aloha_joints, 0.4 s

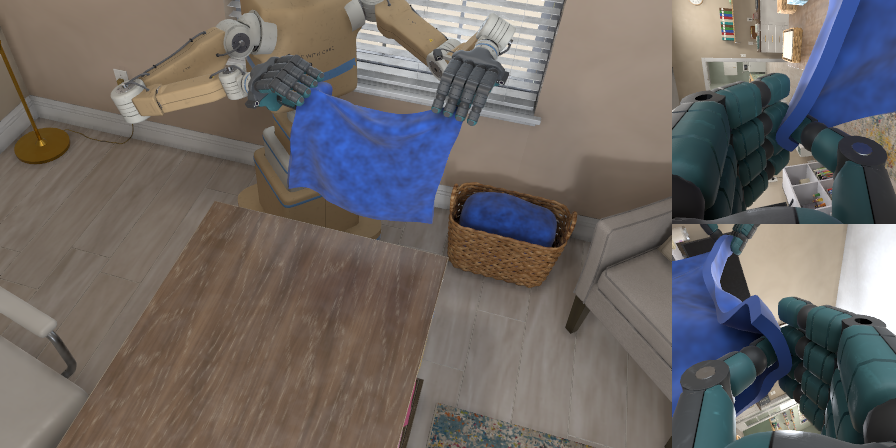R joints 21 78 140 -3 -32 100, 557 -233 1238, 86 39 33, -18 -36 92, 0, tips 0 -16 180, 43 5 184, 14 5 184, -14 5 184, -43 5 184. L joints 81 25 64 68 -71 -21, 802 29 1248, 57 -78 -25, -20 16 -97, 0, tips 0 16 180, 43 -5 183, 14 -5 183, -14 -5 183, -43 -5 183. Torso joints 366. Camera 1728 -751 2145, -61 31 -73, 45 89 0
[1.422, 0.438, 1.109, 1.189, -1.243, -0.371, 0.00, 0.000, 0.016, 0.180, 0.043, -0.005, 0.183, 0.014, -0.005, 0.183, -0.014, -0.005, 0.183, -0.043, -0.005, 0.183, 0.361, 1.365, 2.441, -0.045, -0.558, 1.753, 0.00, 0.000, -0.016, 0.180, 0.043, 0.005, 0.184, 0.014, 0.005, 0.184, -0.014, 0.005, 0.184, -0.043, 0.005, 0.184, 0.366]

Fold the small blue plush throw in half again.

[1.422, 0.438, 1.109, 1.189, -1.243, -0.371, 0.00, 0.000, -0.010, 0.167, 0.043, 0.005, 0.179, 0.014, 0.005, 0.179, -0.014, 0.005, 0.179, -0.043, 0.005, 0.179, 0.361, 1.365, 2.441, -0.045, -0.558, 1.753, 0.00, 0.000, 0.009, 0.168, 0.043, -0.006, 0.178, 0.014, -0.006, 0.178, -0.014, -0.006, 0.178, -0.043, -0.006, 0.178, 0.366]
